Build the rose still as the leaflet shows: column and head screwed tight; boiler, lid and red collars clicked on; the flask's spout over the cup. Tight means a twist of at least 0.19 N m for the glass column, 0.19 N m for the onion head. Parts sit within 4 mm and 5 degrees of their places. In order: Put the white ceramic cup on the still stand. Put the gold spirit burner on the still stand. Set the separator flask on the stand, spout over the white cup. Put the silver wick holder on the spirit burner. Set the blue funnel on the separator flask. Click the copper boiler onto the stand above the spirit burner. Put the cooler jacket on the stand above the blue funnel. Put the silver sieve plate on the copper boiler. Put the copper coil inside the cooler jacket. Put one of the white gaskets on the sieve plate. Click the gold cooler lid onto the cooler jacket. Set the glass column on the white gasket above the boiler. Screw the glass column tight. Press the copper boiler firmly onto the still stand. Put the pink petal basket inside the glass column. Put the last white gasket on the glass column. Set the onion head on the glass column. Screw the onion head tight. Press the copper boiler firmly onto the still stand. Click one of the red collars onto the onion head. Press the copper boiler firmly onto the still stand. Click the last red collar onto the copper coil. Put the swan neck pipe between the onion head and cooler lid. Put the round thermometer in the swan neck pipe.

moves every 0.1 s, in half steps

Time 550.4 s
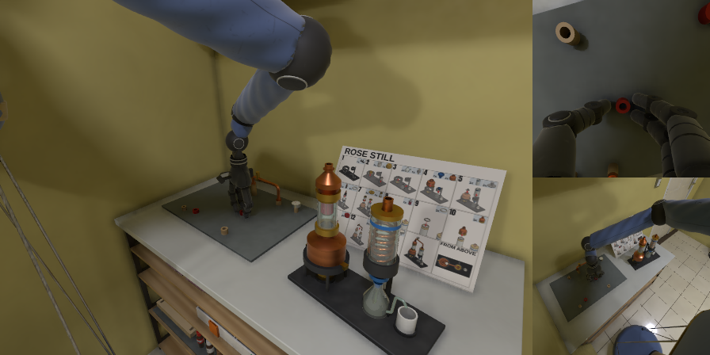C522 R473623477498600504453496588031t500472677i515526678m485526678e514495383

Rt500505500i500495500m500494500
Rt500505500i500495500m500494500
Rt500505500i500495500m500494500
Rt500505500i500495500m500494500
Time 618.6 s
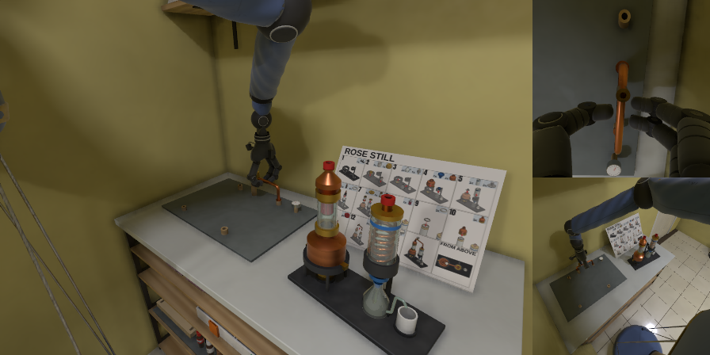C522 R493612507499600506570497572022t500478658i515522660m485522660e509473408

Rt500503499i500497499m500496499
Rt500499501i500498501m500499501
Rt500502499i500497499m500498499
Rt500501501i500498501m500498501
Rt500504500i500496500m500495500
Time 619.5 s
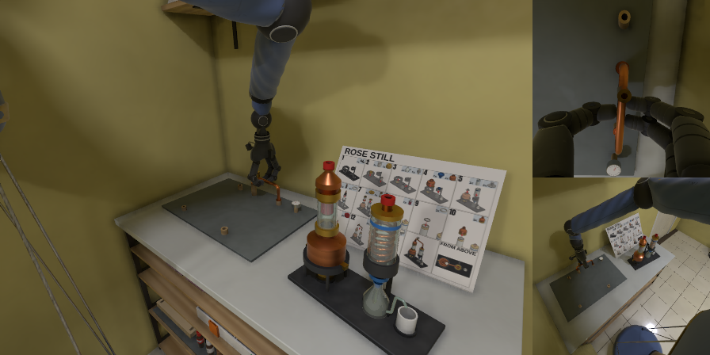C522 R493611507499600506570497572009t500483659i515515660m485515660e509473408

Rt500503498i500498499m500498499
Rt500508495i500496497m500495497
Rt500512493i500494495m500492495
Rt500510494m500492496
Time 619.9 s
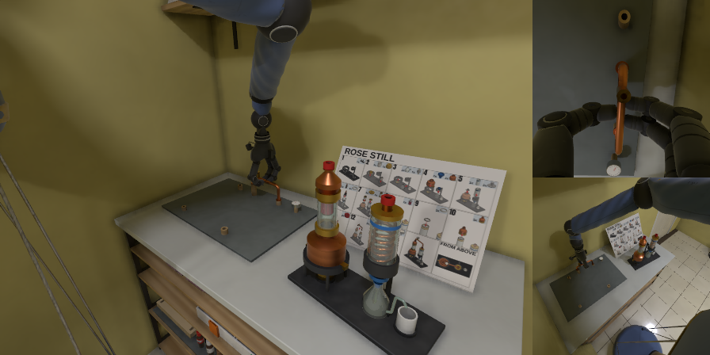C522 R493612507499600506570497572007t500484658i515513659m485514659e509473408

Rt500510495i500492496m500492496
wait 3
R498494499
R498492499
R498492499
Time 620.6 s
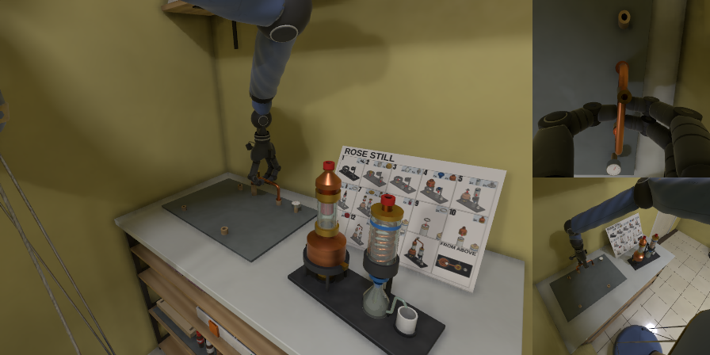C522 R493611507499600506570497572006t500485657i515513659m485514659e509473407

R497492501
R497492501
R497490501
hold
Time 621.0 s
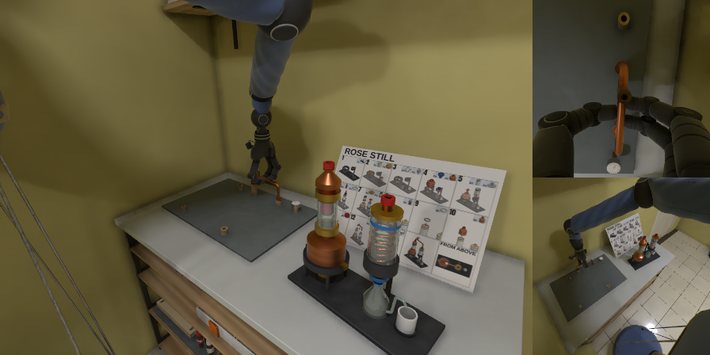C522 R493610507499600506570497572006t500485657i515513659m485514659e509472407

R496492498
hold
hold
hold
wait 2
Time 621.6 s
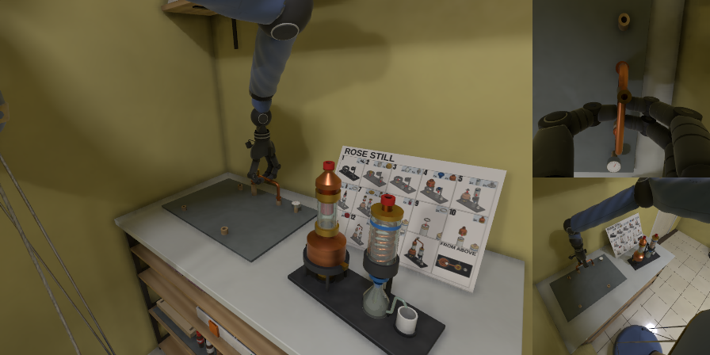C522 R493609507499600506570497572006t500485657i515513659m485514659e509472407

hold
R498492499
R498488499
R498486499
R498488499
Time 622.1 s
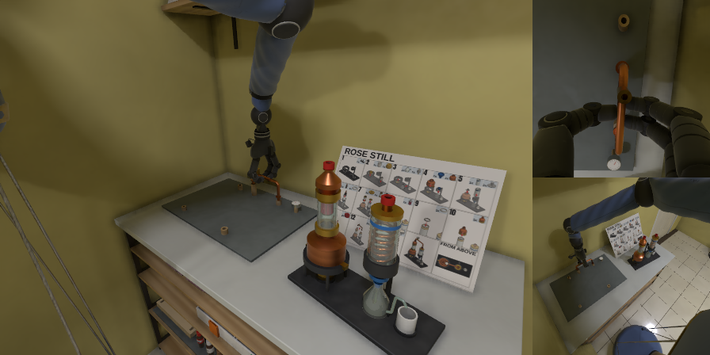C522 R493608507499600506570497572006t500485657i515513659m485514659e510471407

R497486501
R497486501e499492506
R497486501e499490506
R498484499
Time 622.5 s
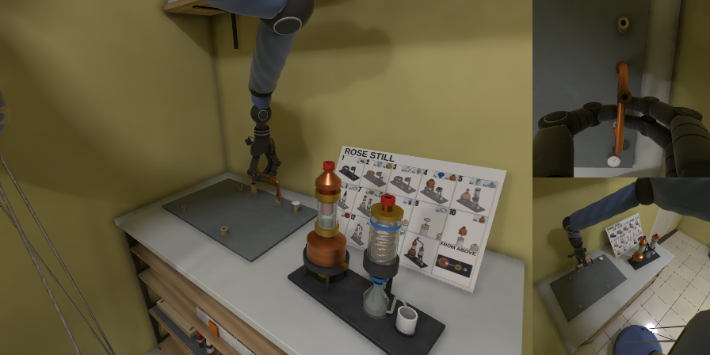C522 R493606507499600506570496572006t500485657i515513659m485514659e510469407

R498484499
R498486499
R496486500
R497484501
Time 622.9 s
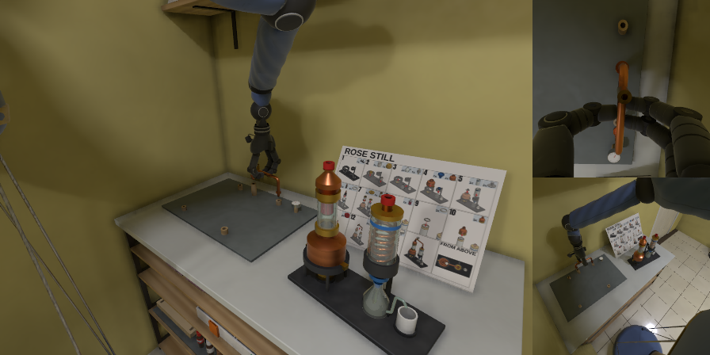C522 R493603507499600506570497572006t500485657i515513659m485514659e511467407

R498484499
R498488499
hold
hold
R498496499
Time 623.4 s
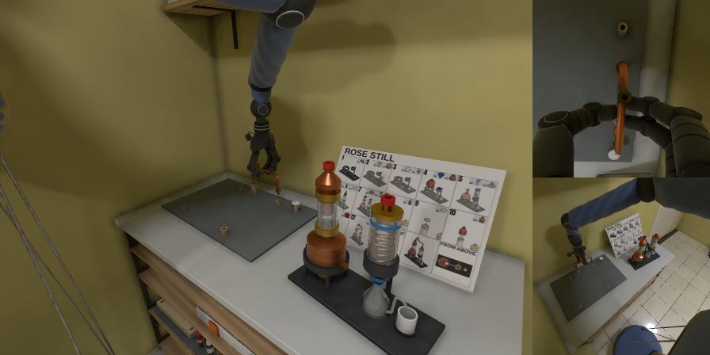C522 R493602507499600506570497572006t500485657i515513659m485514659e512467406

hold
hold
R495486491t500507497i500494497m500493497
R494476481t500506498i500495498m500494498
R493466470t500505498
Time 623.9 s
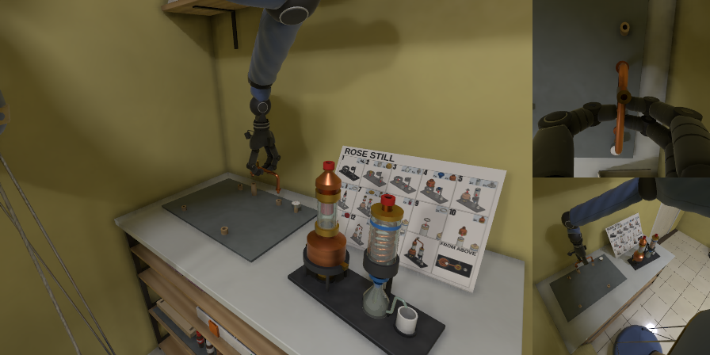C522 R493599505499600506570496572007t500484658i515513659m485514660e513465404

R490462457t500504498i500496499m500495498
R494454445e533474456
R494450435t500504498e536470449
R496450427i500496498m500496498e538470441
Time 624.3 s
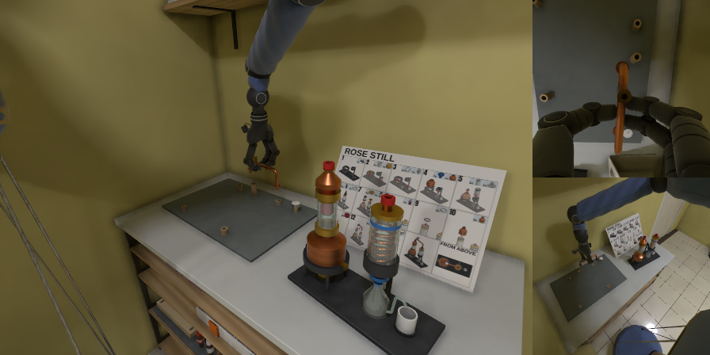C522 R492589492499600506570496572007t500484658i515514660m485514660e521459394

R498456423i500497498e536476435
R502458423t500504498e535478435
R505458422e533476429
R503458421t500503499e530476430
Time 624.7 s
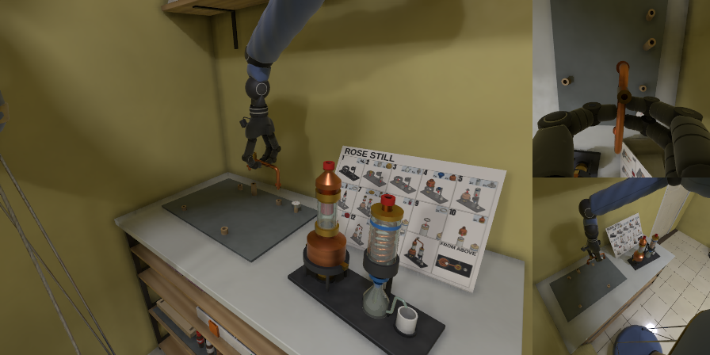C522 R493580476499600507570496572007t500484658i515514660m485514660e529454379

R501456420e528474429
R502456419e527478427
R508452421e526474421
R510454422497502501500e522474424
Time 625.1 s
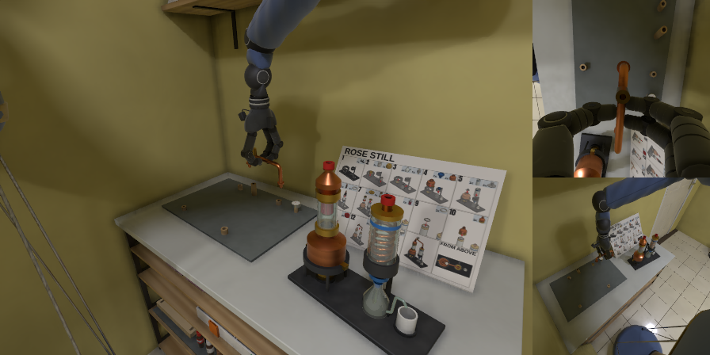C522 R495571458499600507570496571008t500483659i515514660m485514660e535448363

R511454423498504499500e519474425
R514456422498504499500e518476419
R517452421498504499500t500504498i500497499e515474416
R517452421498504499500e511474419
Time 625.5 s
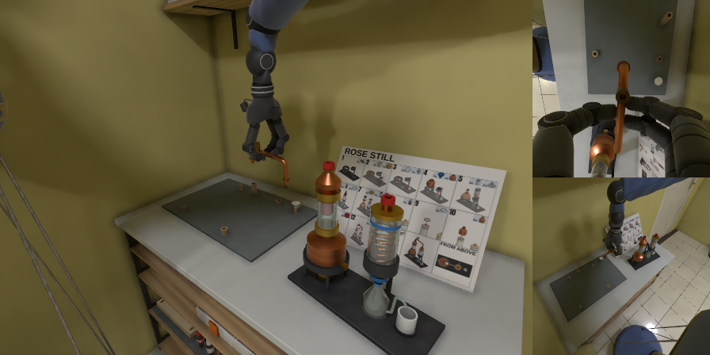C522 R498562442500600507572495569008t500483659i515514660m485514660e539442345

R514458422497504501500e509480413
R512456421497504501500e506480411
R514454422498504499500e502478414
R512460421498504499500e501482411
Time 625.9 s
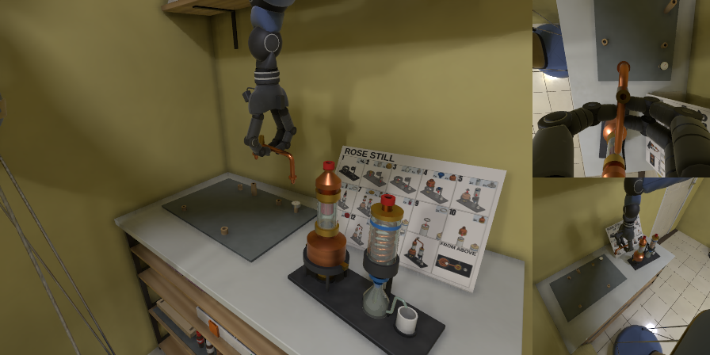C522 R502554425501600507574495567008t500484659i515514660m485514660e540436327

R513460419498506499500
R515454420
R517458421498504499500
R522462424498504499500
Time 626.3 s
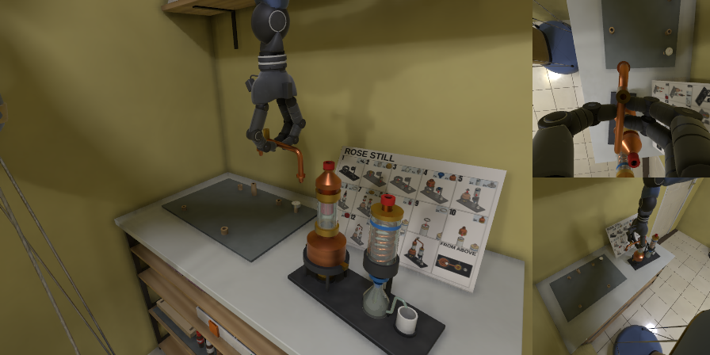C522 R506545408502600507576494565008t500484659i515514660m485514660e539434306

R527466427
R535470428497502501500e479490407
R545474431e476490408
R551480434498502499500e475498412
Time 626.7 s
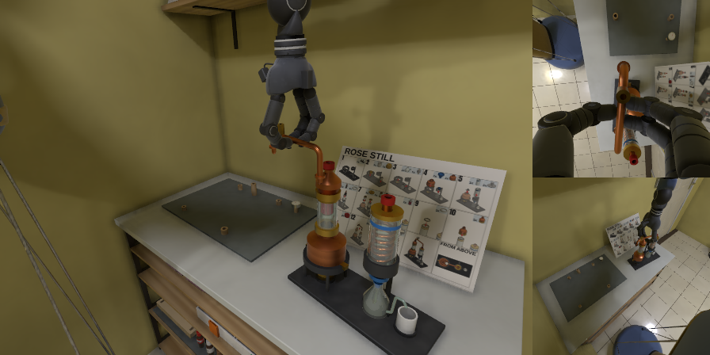C522 R515540392502600506577495564008t500484659i515514660m485514660e534432287

R553484433e472504412
R554488435e471504419
R553494443e475508434
R556492459
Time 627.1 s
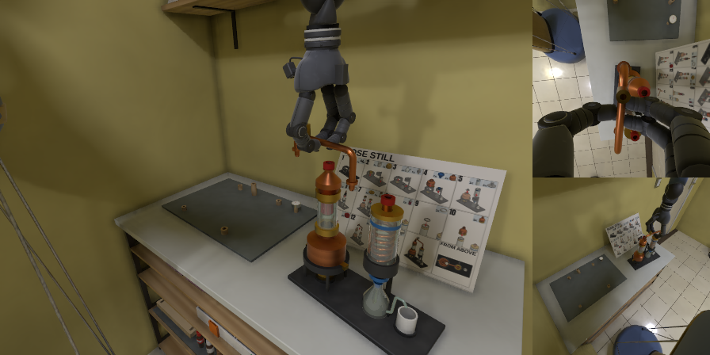C522 R527538379502600506577495563008t500484659i515514660m485514660e528433270

R554496476
R551500492
R547502501
R538502508
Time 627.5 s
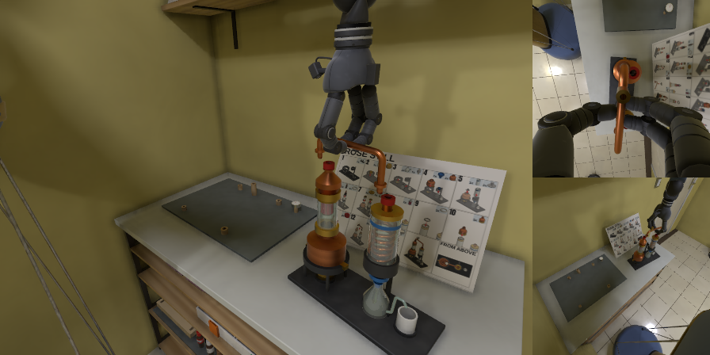C522 R538539377501600506577495563008t500484659i515514660m485514660e527433268

R530502511
R520500510
R511500505
R504498502
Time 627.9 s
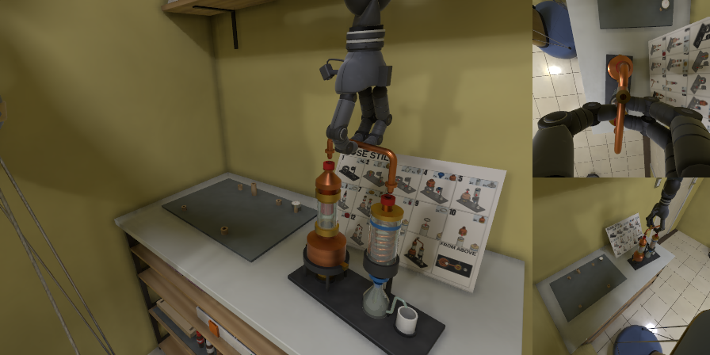C522 R543540379502600506577495563008t500484659i515514660m485514660e528433270

hold
hold
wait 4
R496498503499498502500
R496502503497498505500
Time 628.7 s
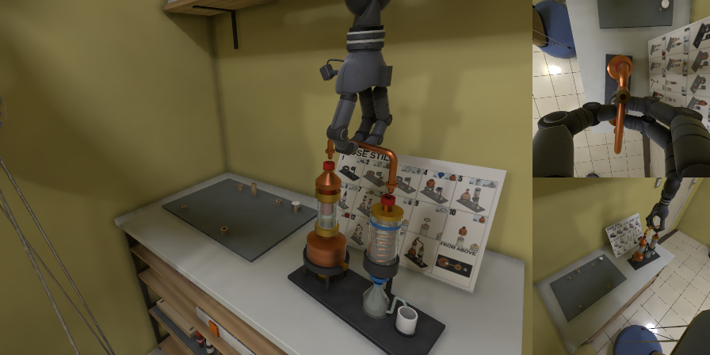C522 R543540379501600505577495564008t500484659i515514660m485514660e528433271

R496504503496498504500
R497504501
R495504502499500502500
R496504500
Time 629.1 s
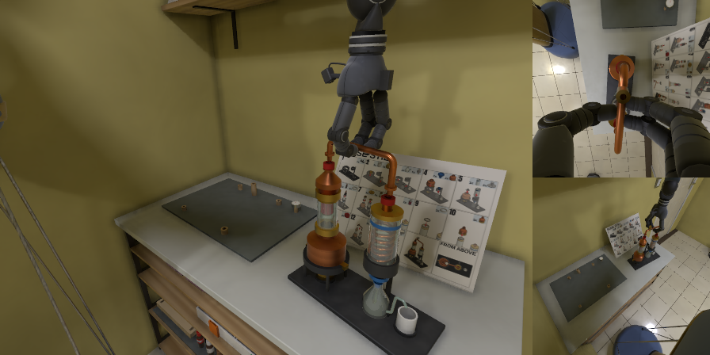C522 R543542380499600503577499564008t500484659i515514660m485514660e529433273

R496502500
hold
hold
R496496500
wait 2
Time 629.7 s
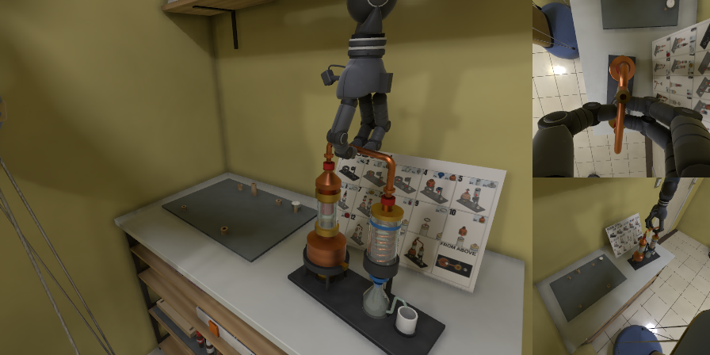C522 R543543380498600504577499564008t500484659i515514660m485514660e529434273

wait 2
R498498499498498499500
hold
R498500499
hold
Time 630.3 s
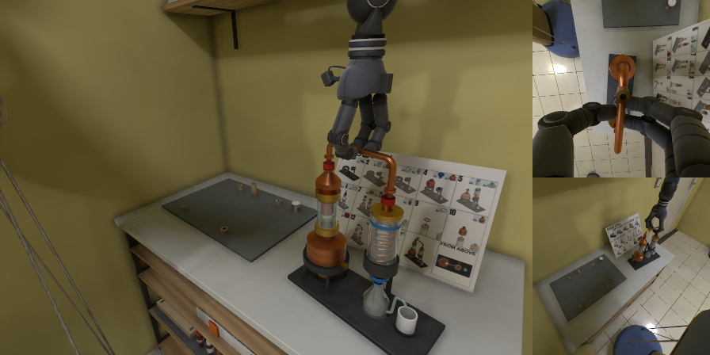C522 R543543380499600503576499565008t500484659i515514660m485514660e530434274

R496500500
R496500500
hold
R498498499
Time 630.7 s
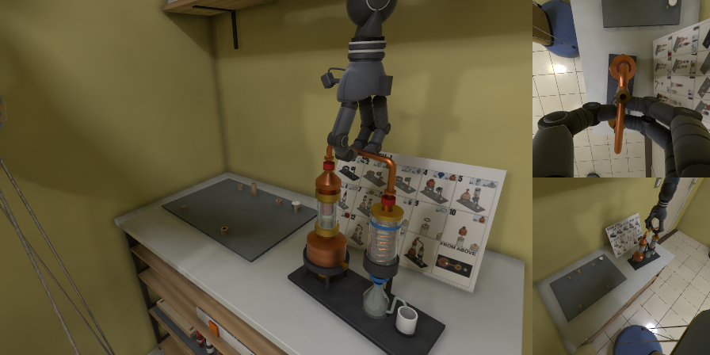C522 R543544380499600503576499565008t500484659i515514660m485513660e530434274

R497500501
R497502501
hold
R498500499
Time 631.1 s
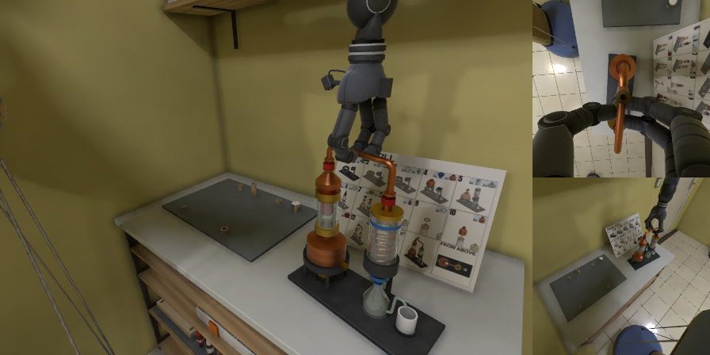C522 R543545380499600503576499565008t500484659i515514660m485513660e530434274

R496502498
R496502500e500494500
Re500494504
R497498501
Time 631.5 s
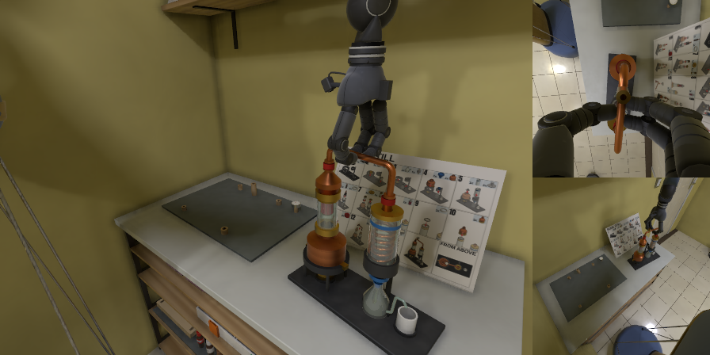C522 R543546380499600503576499565008t500484659i515514660m485513660e530433274

R496500500
R496500500
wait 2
R497496501
hold
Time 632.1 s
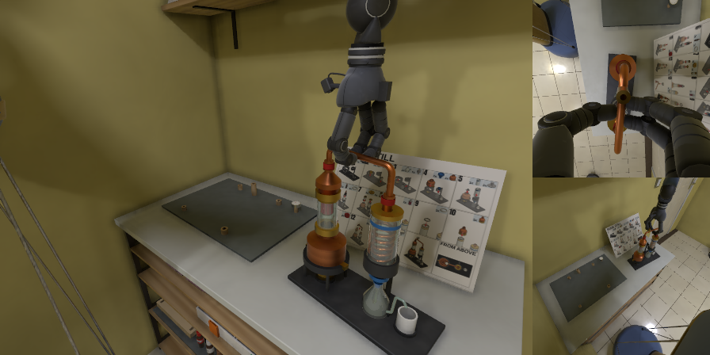C522 R543546380499600503576499565007t500484658i515514660m485513660e530433275

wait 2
R496496498
Rt500504498i500498500m500497499
Rt500502499i500499500m500499500
Rt500499500i500500499m500500499
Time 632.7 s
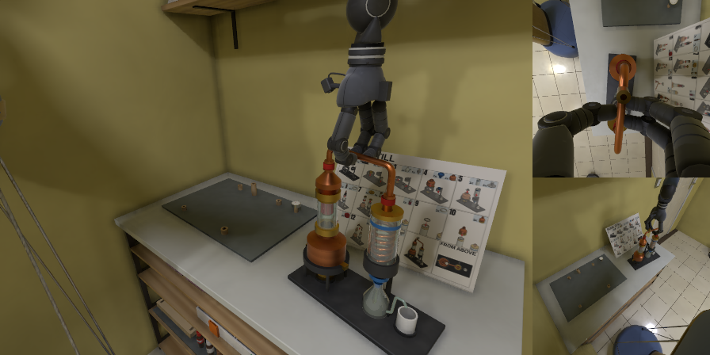C522 R543546380499600503576499565009t500483659i515515660m485514660e530433274

Rt500498500i500501500m500501500
Rt500497500i500503500m500503500
Rt500497500i500503500m500503500
hold
Rt500499500i500502500m500502500
Rt500501500i500501500m500501500
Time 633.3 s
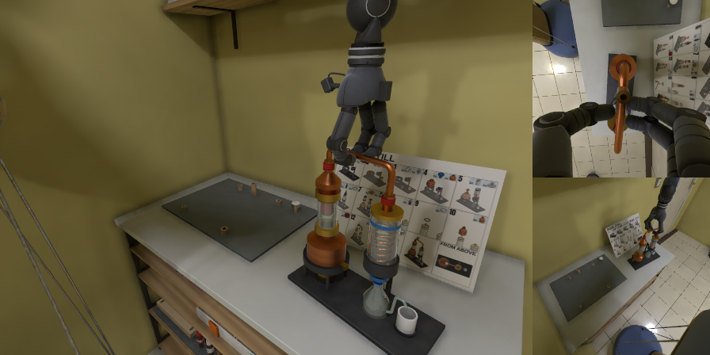C522 R543546380499600503576499565015t500480659i515518660m485517660e530433274

Rt500493500i500509500m500509500
Rt500487500i500514500m500514500
hold
hold
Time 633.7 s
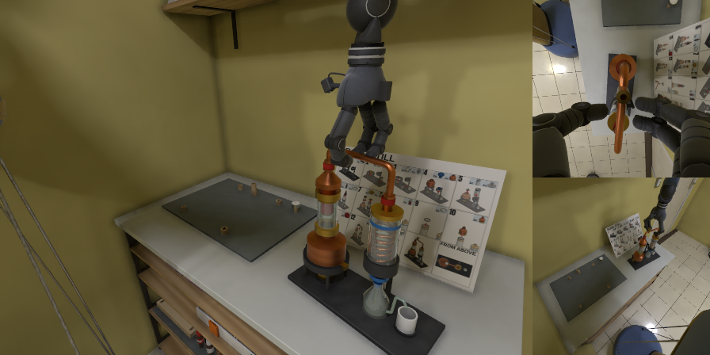C522 R543546380499600503576499565039t500468659i515530660m485530660e530433274

hold
hold
hold
R497494501
R497488501
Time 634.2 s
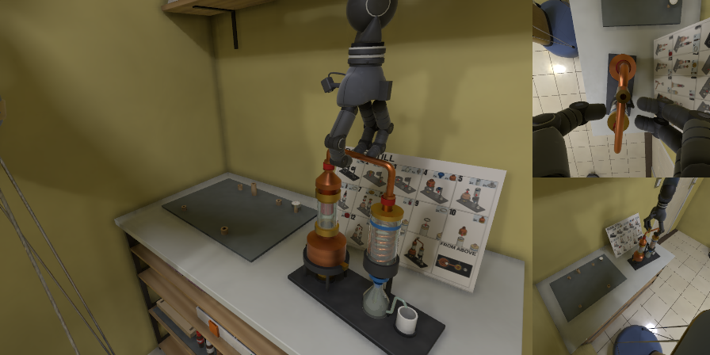C522 R543546380499600503576499565043t500467659i515532660m485531660e530433274

R494482504
R488476507
R480472519
R472470531
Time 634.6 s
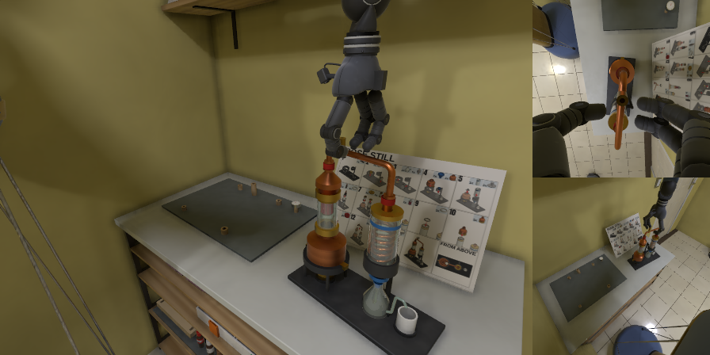C522 R541541382499600503576499565043t500467659i515532660m485531660e530432275

R461474543e513486538
R455480551e515474550
R451488558e517472560
R448498564e518470567
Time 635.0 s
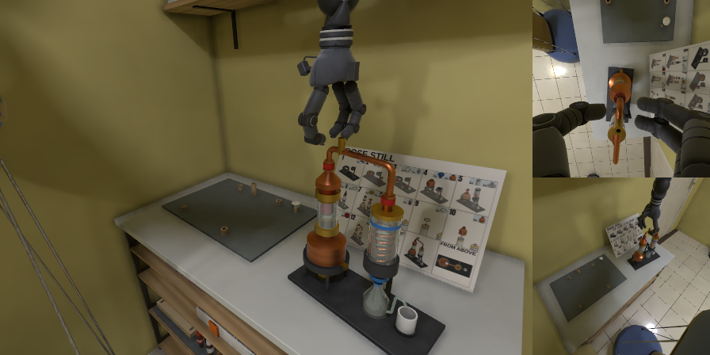C522 R532538394499600503576499565043t500467659i515532660m485532660e534428286

R449512566500496500500e519480574
R454524566e517496578
R460536567500494500500
R469544567499492497500
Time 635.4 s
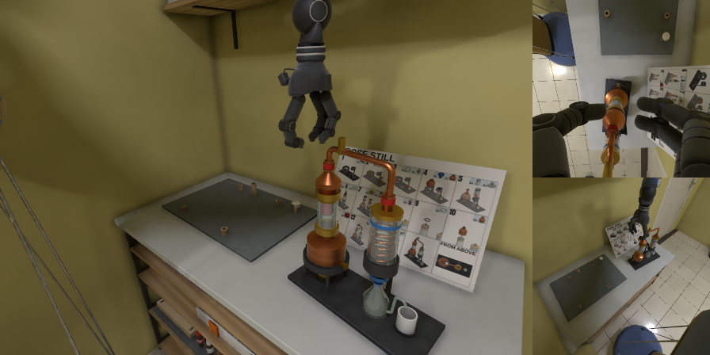C522 R523545408499600501574500568043t500467659i515532660m485531660e538425304

R472546566501492498500
R473550565501492498500
R475552564502490496500e505522580
R479552565502492496500
